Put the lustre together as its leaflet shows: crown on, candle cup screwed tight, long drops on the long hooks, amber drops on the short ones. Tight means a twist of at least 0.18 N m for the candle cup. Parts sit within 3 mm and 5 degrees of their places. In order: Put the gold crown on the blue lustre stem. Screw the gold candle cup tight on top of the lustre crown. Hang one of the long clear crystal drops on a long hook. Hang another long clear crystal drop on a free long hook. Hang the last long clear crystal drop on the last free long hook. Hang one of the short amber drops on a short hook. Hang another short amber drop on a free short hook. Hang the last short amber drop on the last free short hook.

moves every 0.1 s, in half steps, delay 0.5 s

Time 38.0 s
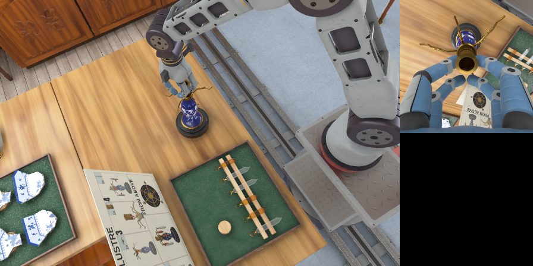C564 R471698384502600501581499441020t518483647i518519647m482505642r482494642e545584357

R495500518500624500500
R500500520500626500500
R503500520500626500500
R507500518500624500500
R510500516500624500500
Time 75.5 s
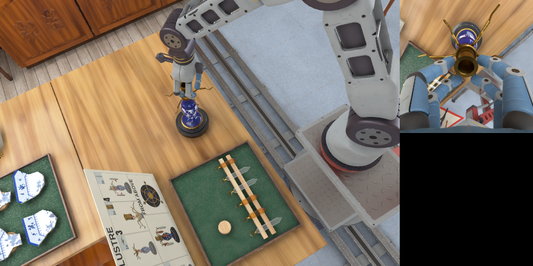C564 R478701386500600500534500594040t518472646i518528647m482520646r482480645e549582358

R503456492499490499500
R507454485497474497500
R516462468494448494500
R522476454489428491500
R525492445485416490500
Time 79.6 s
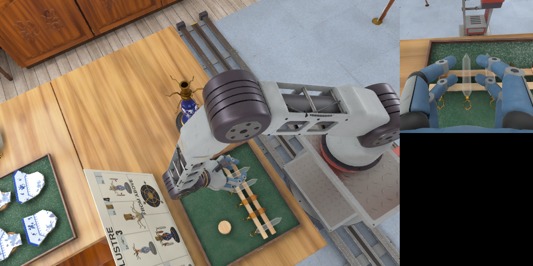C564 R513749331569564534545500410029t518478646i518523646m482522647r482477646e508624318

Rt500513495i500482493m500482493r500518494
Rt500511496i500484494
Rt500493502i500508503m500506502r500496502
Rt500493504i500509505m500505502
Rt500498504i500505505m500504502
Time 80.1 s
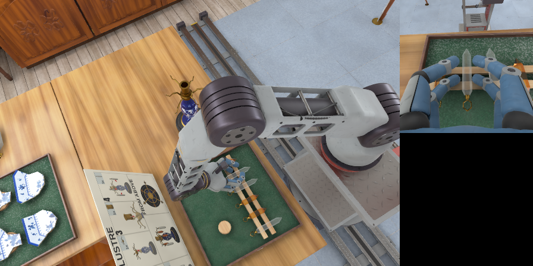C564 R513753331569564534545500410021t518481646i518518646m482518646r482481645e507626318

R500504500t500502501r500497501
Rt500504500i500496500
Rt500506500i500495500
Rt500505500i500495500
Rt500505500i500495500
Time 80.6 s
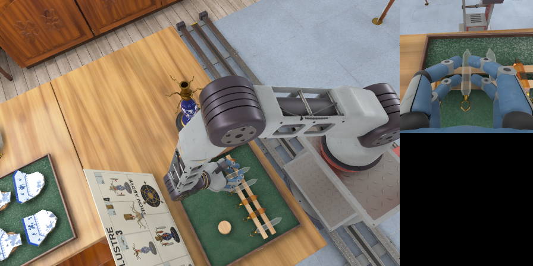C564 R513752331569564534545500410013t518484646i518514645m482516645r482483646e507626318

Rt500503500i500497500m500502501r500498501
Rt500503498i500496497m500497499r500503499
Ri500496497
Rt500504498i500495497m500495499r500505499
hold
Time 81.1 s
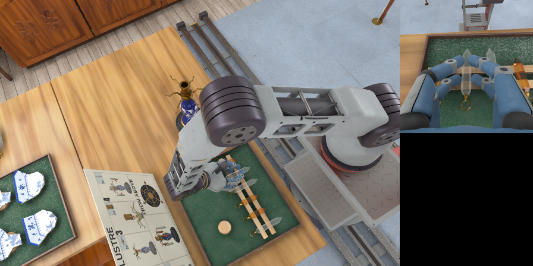C564 R513752331569564534545500410000t518492647i518508647m482516645r482483646e507626318

Ri500495499
Rt500503499
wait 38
R500502500
R500490500
R500476500
R501466499
R501466499
R500476500
hold
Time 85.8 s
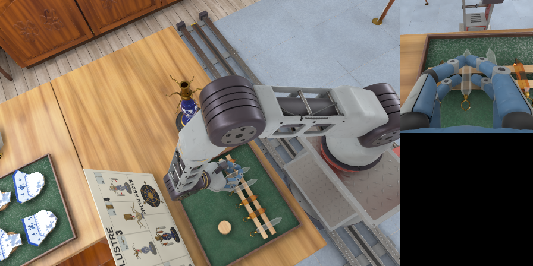C564 R513752331569564534545500410000t518493646i518506646m482515646r482484646e507625318

hold
hold
R490488504510512510500
R477478511521526522500
R464472518531540532500
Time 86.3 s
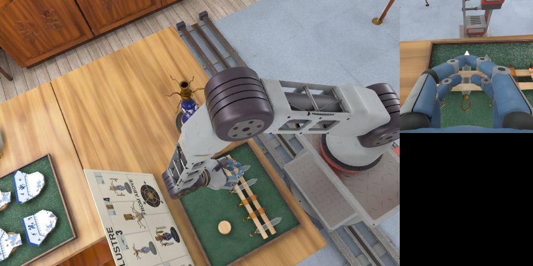C564 R513746331569564534545500410000t518493646i518506646m482515646r482484646e510620319

R457476522538548536500
R450474526543556542500
R444472529547560543500
R440468530546560544500
R437466530546560544500
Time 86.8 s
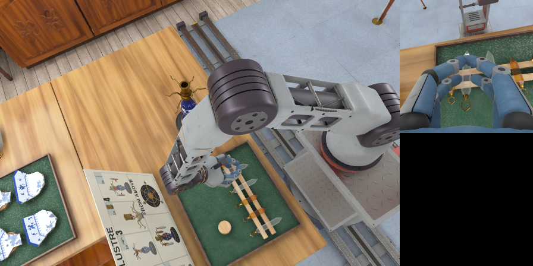C564 R509742333565569532528516406000t518493646i518506646m482515646r482484646e512616322

R436464532545560546500
R432464533543562547500
R433464534542562549500
R434464536542562549500
R437466536539562549500
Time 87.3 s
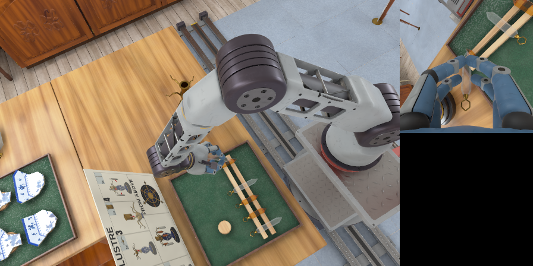C564 R494735340553579530467552421000t518493646i518506646m482515646r482484646e516609328

R439468534538564547500
R444470532536562546500
R450472526535558544500
R459476523529548539500
R467480518525540531500
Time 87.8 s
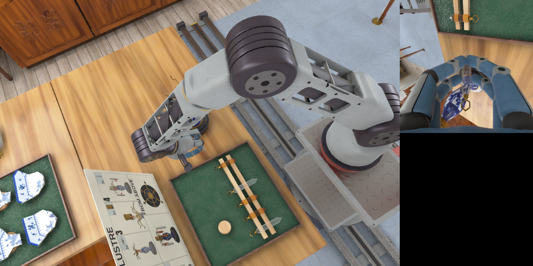C564 R476726349536586537415546475000t518493646i518506646m482515646r482484646e519604332

R477484517518530524500
R487490513513520516500
R494494508507510507500
hold
hold
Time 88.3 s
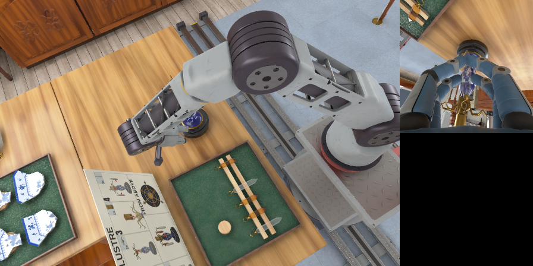C564 R464719356525585546405512528000t518493646i518506646m482515646r482484646e520604333

hold
R504502510
R508506517
R510508521
R508510520
R507512521
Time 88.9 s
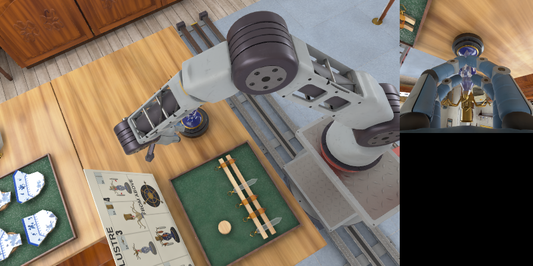C564 R462718358523584549407504537000t518493646i518506646m482515646r482484646e520604333

R505516517
R505518511
R504516507
R503508506
hold
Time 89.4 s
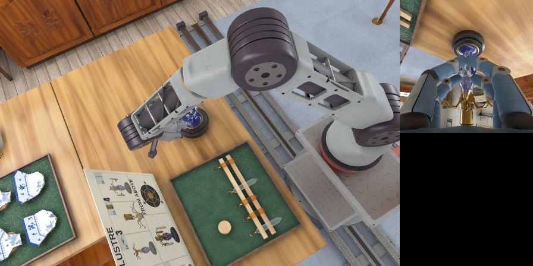C564 R464719363523584549407504537000t518493646i518506646m482515646r482484646e520604335

R500500500
hold
Rm500496499r500504499
Rt500499500i500500499m500498500r500502500
Rt500491500i500509500m500503500r500498500
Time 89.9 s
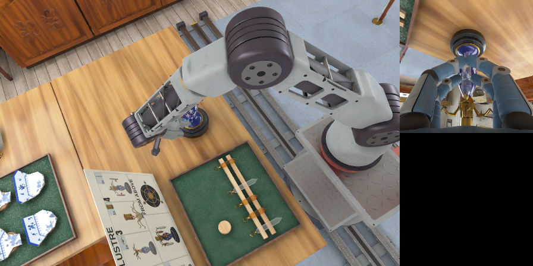C564 R465723365523584549407504537000t518493646i518506646m482515646r482484646e519605336

Rt500486500i500514500m500506500r500495500
Ri500514501r500495501
Rm500504501r500496501
Ri500504500
hold
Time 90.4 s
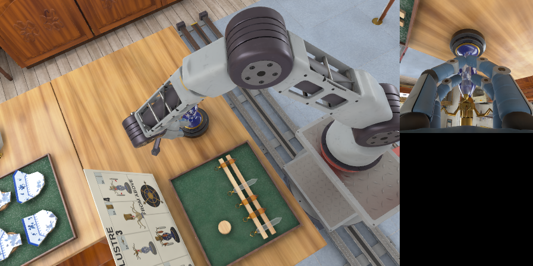C564 R465723365523584549407504537001t518491646i518508646m482516646r482484646e519605336

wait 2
R500500497
R495498486
R489496472500498500500
R491496462496494496500
R501500458489484489500
R520510458482468476500
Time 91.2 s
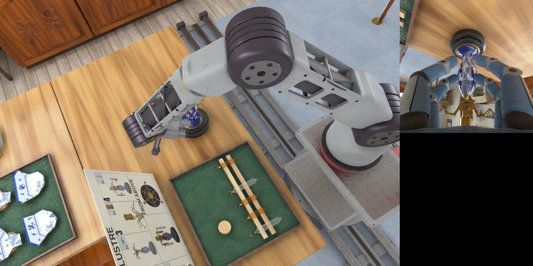C564 R465723365523584549407504537026t518479646i518521646m482521647r482479647e519605336

R540518461474454464500
R553524460467444457500
R561526457462438453500
R567528451461434451500
R570528451460434450500
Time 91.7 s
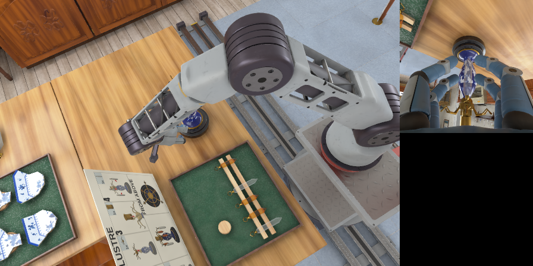C564 R464722357524585547405510529026t518479646i518521646m482521647r482479647e519605332

R573530449460436450500
R576530449458436448500
R577530450457438450500
R576532452455438451500
R573530452454438453500
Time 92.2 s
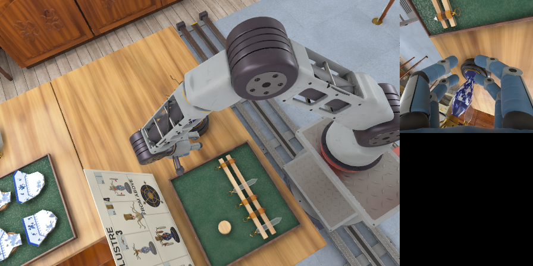C564 R479729345536586536417547470026t518479646i518521646m482521647r482479647e519605329

R570528454451438453500
R566524458451440455500
R560522461454442458500
R550518465461450463500
R540516472468458467500
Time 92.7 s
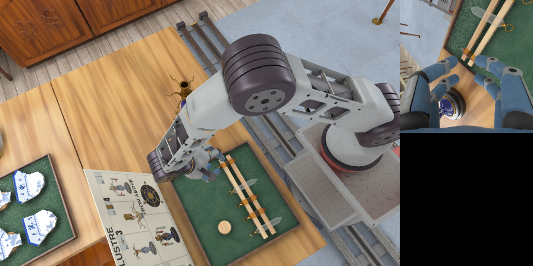C564 R499737332554578531473551418026t518479646i518521646m482521647r482479647e517609322

R527516482475468474500
R519516488483478483500
R510510493492490491500
hold
hold
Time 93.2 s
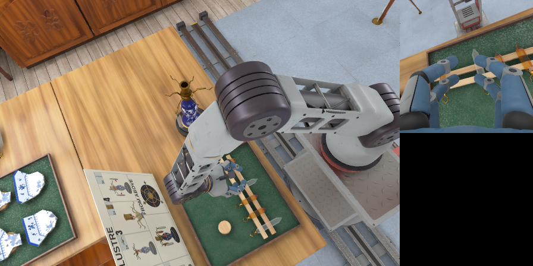C564 R515742322566568532532514406026t518479646i518521646m482521647r482479647e514615313

R500500500500500500500
R500502500t500501500i500499500m500498500r500502500
R500514500t500502500i500497499m500496499r500504499
R499526499t500506498i500490497m500489496r500511496
R500532500t500499500i500500501m500499500r500501500
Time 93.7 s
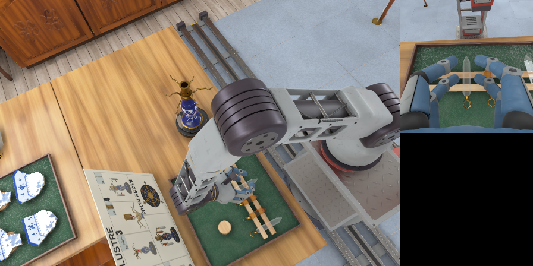C564 R519744320568564535545500411026t518479646i518521646m482521647r482479647e513618310

R500530500t500499501i500501501m500502501
R500526500r500495502
R500518500
R500510500
hold
Rm500501500
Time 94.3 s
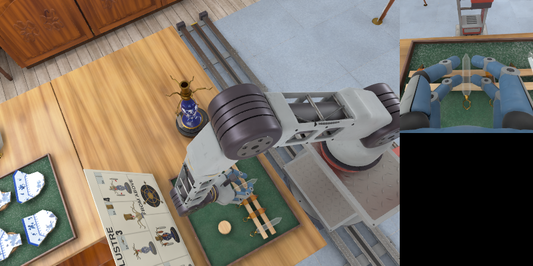C564 R519749320568564535545500411019t518482646i518517646m482516645r482485645e511623309

hold
hold
Rt500504500i500497500m500497500r500503500
Rt500506500i500495500m500496500r500505500
Rm500496500
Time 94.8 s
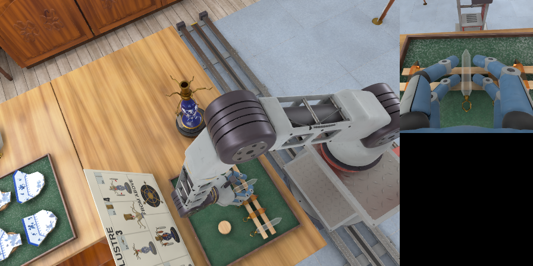C564 R519753320568564535545500411022t518481647i518519646m482519646r482481647e510625309

Rt500506500i500495500m500495500r500505500
Rt500506500i500495500m500495500r500506500
Rt500506500i500495500m500497500r500501500
Rt500506500i500495500m500499499r500501499
Rt500505500i500495500
Ri500495500
Rt500502499i500498499m500496499r500504499
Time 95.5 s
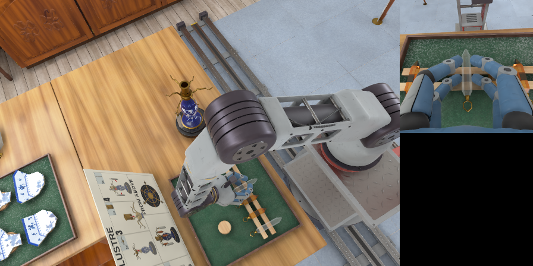C564 R519753320568564535545500411007t518489647i518512647m482516647r482484648e510625309

Rt500504498i500495497m500492498r500508498
hold
R497494500t500504498i500494498
R497482500t500504498r500508497
R500470500
R501462499
R500468500
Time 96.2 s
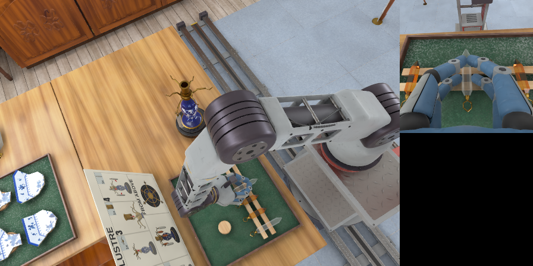C564 R519753320568564535545500411000t518495647i518508646m482515647r482485647e510625309

R500484500
hold
hold
hold
R503488509507518504500
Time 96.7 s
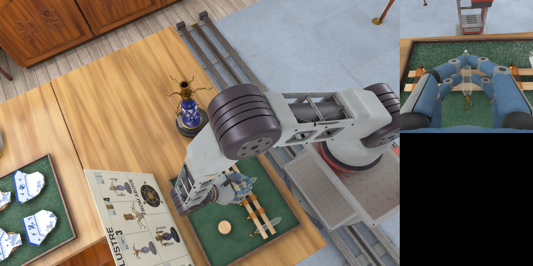C564 R518746319568565535545500411000t518495647i518508647m482515647r482486647e513619310

R504478516517540512500
R505472523524558516500
R507474524529570516500
R508476526534578515500
R508478523535580513500
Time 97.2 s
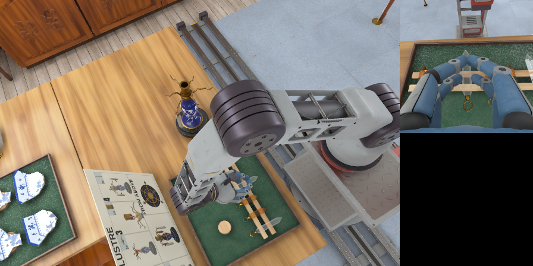C564 R519745320569565533541502409000t518495647i518508647m482515647r482486647e513618311

R508480520534582509500
R507480521532584505500
R504482521534584500500
R505484520533584496500
R504486521530584493500
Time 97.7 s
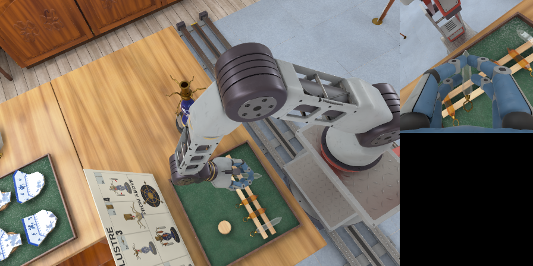C564 R521738325572569507480530407000t518495647i518508647m482515647r482486647e516610327

R504486524530584491500
R503486523528584486500
R503486523526584483500
R501486527521584482500
R502486528519584479500
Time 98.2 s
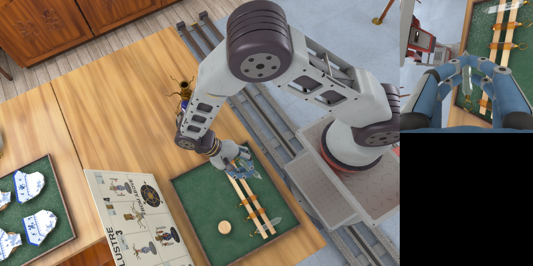C564 R522734329565572475426552457000t518495647i518508647m482515647r482486647e520603343

R502488531514584475500
R504488533513584473500
R504488535510582470500
R504488538509582469500
R502490540505582468500
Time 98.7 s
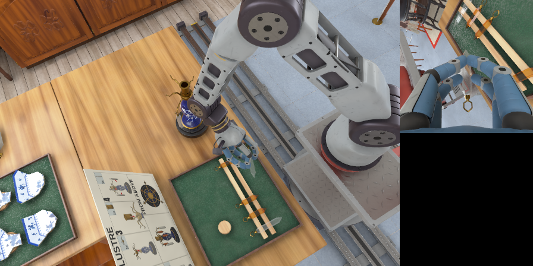C564 R522731335546572448430565528000t518495647i518508647m482515647r482486647e528598358

R504488541503582466500
R499488542500582466500
R498488544499582465500
R495490547498582463500
R492490549496580462500
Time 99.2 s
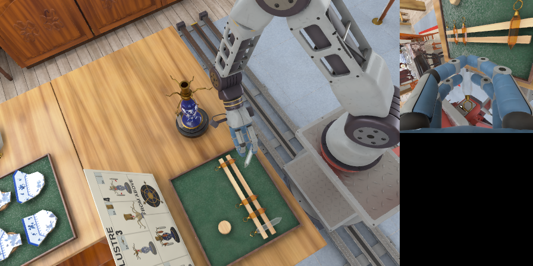C564 R522728344518569429487573567000t518495647i518508647m482515647r482486647e537595373

R489490552493580462500
R487492552492582463500
R485492554492582463500
R484492555491582462500
R481492558488584462500
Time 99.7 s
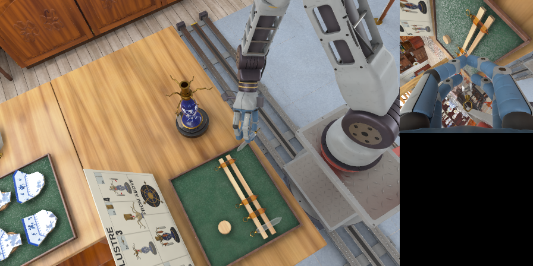C564 R520725355486567427557566550000t518495647i518508647m482515647r482486647e549592383

R481492558486584463500
R479490559484584466500
R478490558483584469500
R478488558482584470500
R477488553482580473500
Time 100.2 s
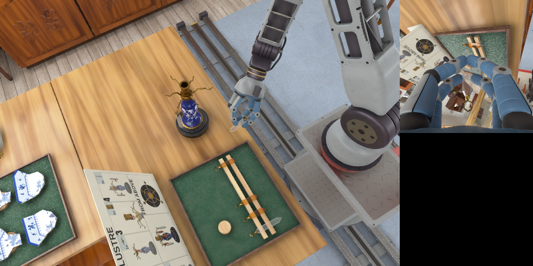C564 R515723370460571442590541487000t518495647i518508647m482515647r482486647e558588386

R477488548483572477500
R478490538486560483500
R481490527490546490500
R484494515493532493500
R490496507496516496500
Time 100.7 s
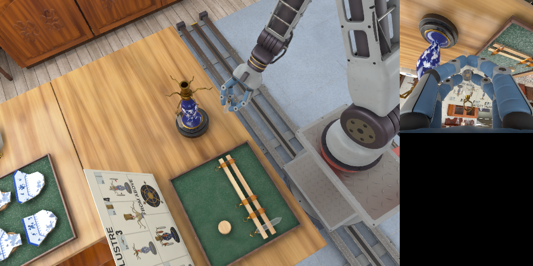C564 R509720386446577466563510423000t518495647i518508647m482515647r482486647e564583381

hold
hold
hold
R490504498
R480508497
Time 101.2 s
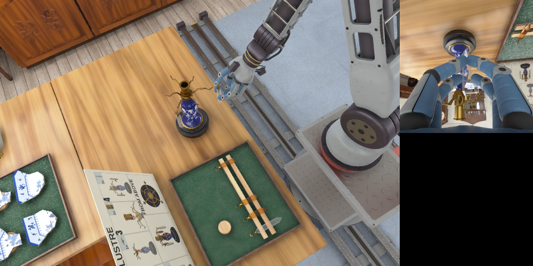C564 R505718392444580480531497405000t518495647i518508647m482515647r482486647e565581377

R476510495
R477508497
R479512498
R482514498
R487516498
R493516498
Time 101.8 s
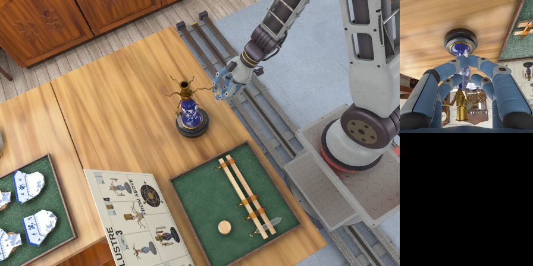C564 R502719392444580479531497405000t518495647i518508647m482515647r482486647e562582378

hold
R499504499
Rr500507498
hold
R500500500
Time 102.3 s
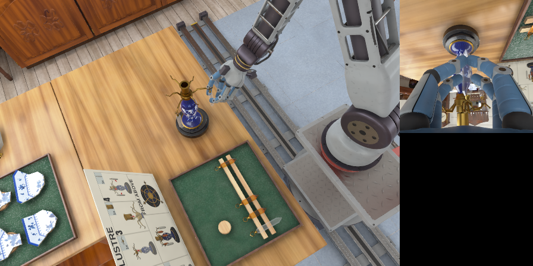C564 R498723391444580479531497405000t518495647i518508647m482515647r482486647e558585379

hold
Rt500499499i500499498m500496498r500504498
Rt500490500i500507499m500501499r500498499
Rt500485500i500513500m500505500r500494500
Rt500486500i500513501m500506500r500493500
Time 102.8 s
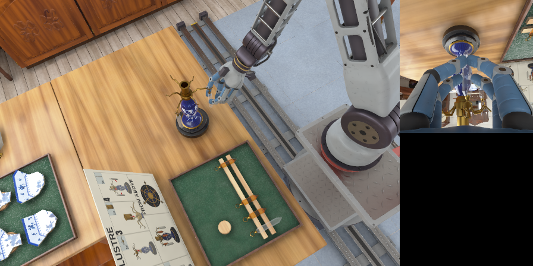C564 R497723391444580479531497405000t518495647i518508647m482515647r482486647e557585380

Rt500492500
Rm500502500
Rr500499500
hold
hold
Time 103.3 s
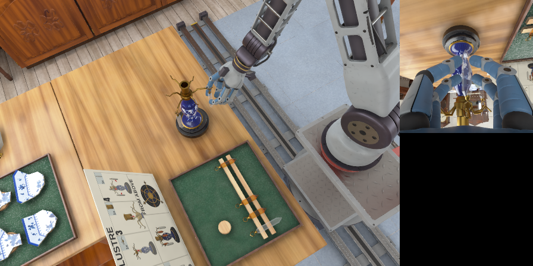C564 R497724391444580479531497405020t518482646i518518646m482519647r482481647e557585380

R503500500
R517498503
R532496505501498501500
R544496502501490504500
R545500495501478510500
R543506481504460518500
R539512465508442528500
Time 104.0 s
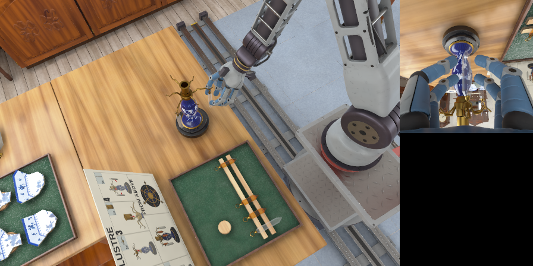C564 R498723391444580480531497405027t518479646i518521647m482521647r482478647e558585380

R535514450509432535500
R533512440511428540500
R531510431512428544500
R528510425509428547500
R525508423509430550500
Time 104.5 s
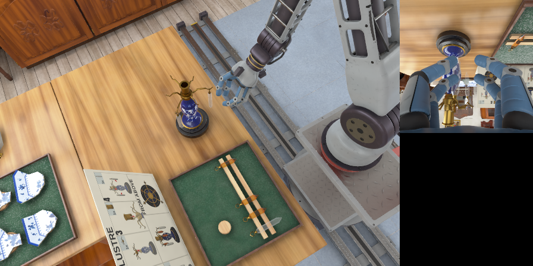C564 R509724388441574467555506417027t518479646i518521647m482521647r482478647e562587387

R524506421508432551500
R524506415506432552500
R522508414505432554500
R522508414505434554500
R522510417502436554500
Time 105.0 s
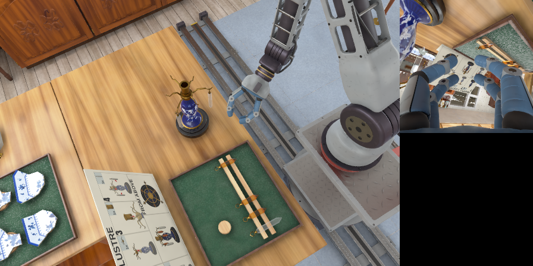C564 R517726369446556437584542465027t518479646i518521647m482521647r482478647e557597399

R520512417501436552500
R520514420498436552500
R521516421496436551500
R518520424495436549500
R515522427494436548500
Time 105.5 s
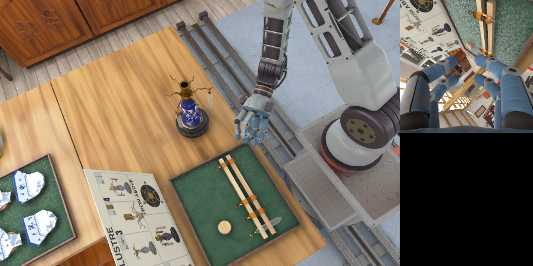C564 R524727346469539413561578514027t518479646i518521647m482521647r482478647e543608401

R514522431492436547500
R514520437489436547500
R511518439488436545500
R508516445485436545500
R508516448482436545500
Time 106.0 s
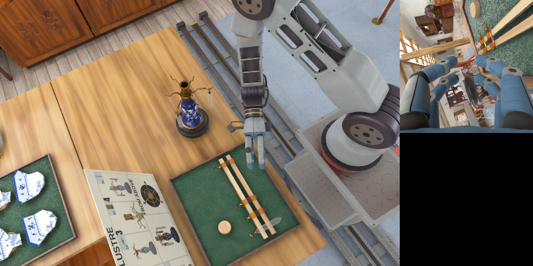C564 R530732326508530405506595531027t518479646i518521647m482521647r482478647e523618387

R508514453480436542500
R508512456478436541500
R508508459477436539500
R508508462474434536500
R506506466473434535500
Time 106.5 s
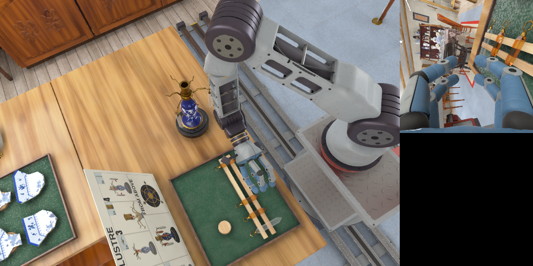C564 R534736311548531418455589507027t518479646i518521647m482521647r482478647e509622362

R506506469473434532500
R505506470470434529500
R503508472470432526500
R502506473469430525500
R500504472469430522500
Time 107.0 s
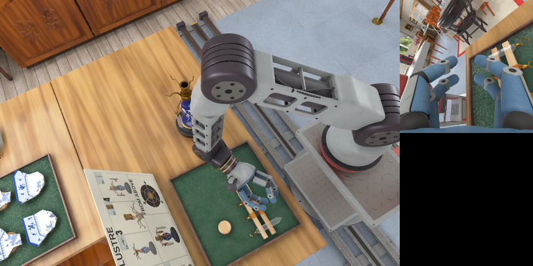C564 R536739302576538448438565456027t518479646i518521647m482521647r482478647e506622336

R498504472469430519500
R498506472469430517500
R496506470469430514500
R495506469470430512500
R495506469474438511500
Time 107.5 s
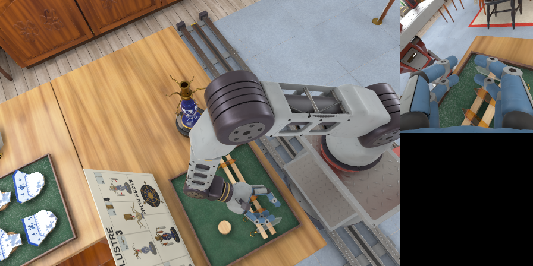C564 R538741296587548487468534412027t518479646i518521647m482521647r482478647e511620313

R496508473479446507500
R496510479484460504500
R497510483489470503500
R497506491494484503500
hold
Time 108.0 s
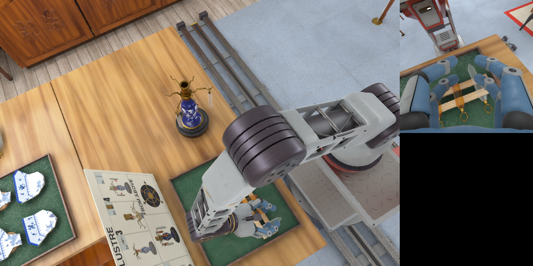C564 R536743289576560523524507403027t518479646i518521647m482521647r482478647e521618294

hold
hold
R500514500t500501500i500498500m500498500r500502500
R500526500t500502499i500497499m500496499r500503499
R500532500t500507498i500490497m500490497r500510497
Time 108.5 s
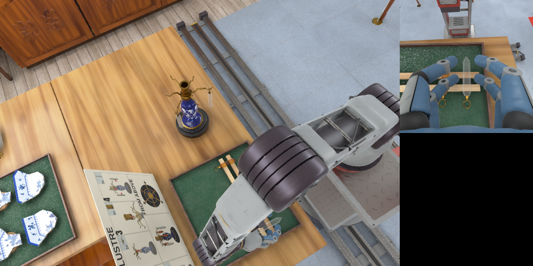C564 R535744286568565535545500411027t518479646i518521647m482521647r482478647e525618287

R500528500t500501500i500499500m500499500r500501500
R500524500t500504499i500494498m500494498r500506498
R500518500t500498502i500504502m500504502r500496502
R500512500t500498501i500503501m500504501
hold
Rm500504501
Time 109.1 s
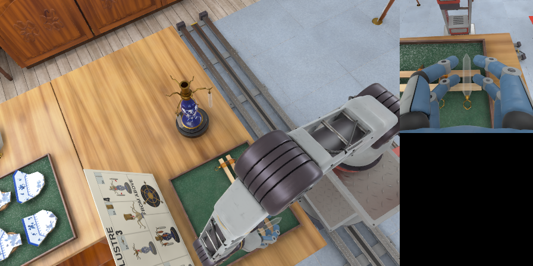C564 R535749286568564535545500411017t518483645i518516645m482515645r482484645e523623286

Rr500497501
Rm500504501
hold
Rt500502500i500499500m500500501r500500501
Rt500505500i500495500m500496500r500504500
